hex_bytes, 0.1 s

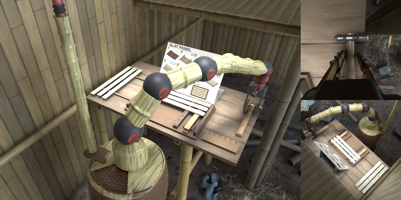R 572 910 1080, -1 100 0, 85 1 -53, 42. Base. Camera 1713, -1 61 80, 100 2 0

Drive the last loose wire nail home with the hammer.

83B8067538067FC81BAE2800800800
